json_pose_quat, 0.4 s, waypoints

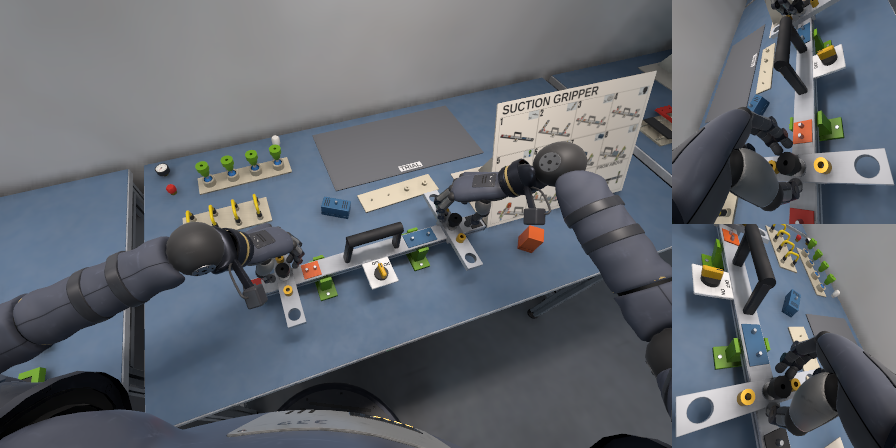R 535 -215 110, 0 -1 -100, 28 96 -1, 37, tips 15 21 124, 23 73 126, 6 72 125, -10 40 65, -22 39 59. L 377 141 110, -1 0 -100, -77 64 1, 37, tips 15 -21 124, 24 -73 126, 6 -73 126, -10 -40 66, -22 -39 59. Base. Head 6 57. Camera 119 7 689, 54 6 -84, 10 -99 0
{"right": {"position": [0.535, -0.215, 0.110], "rotation": [0.001, 0.141, 0.990, -0.004], "gripper": 0.037, "thumb": [0.015, 0.021, 0.124], "index": [0.023, 0.073, 0.126], "middle": [0.006, 0.072, 0.125], "ring": [-0.010, 0.040, 0.065], "little": [-0.022, 0.039, 0.059]}, "left": {"position": [0.377, 0.141, 0.110], "rotation": [0.004, 0.425, -0.905, -0.003], "gripper": 0.037, "thumb": [0.015, -0.021, 0.124], "index": [0.024, -0.073, 0.126], "middle": [0.006, -0.073, 0.126], "ring": [-0.010, -0.040, 0.066], "little": [-0.022, -0.039, 0.059]}, "base": [0.000, 0.000, 0.000], "head": [0.103, 0.994]}

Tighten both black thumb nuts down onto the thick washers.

{"right": {"position": [0.536, -0.214, 0.110], "rotation": [-0.001, -0.317, 0.949, 0.000], "gripper": 0.031, "thumb": [0.015, 0.025, 0.125], "index": [0.023, 0.067, 0.126], "middle": [0.006, 0.068, 0.126], "ring": [-0.010, 0.040, 0.066]}, "left": {"position": [0.379, 0.141, 0.111], "rotation": [-0.001, 0.788, -0.615, -0.001], "gripper": 0.030, "thumb": [0.015, -0.026, 0.124], "index": [0.024, -0.067, 0.126], "middle": [0.006, -0.067, 0.126], "little": [-0.021, -0.039, 0.059]}, "head": [0.102, 0.993]}
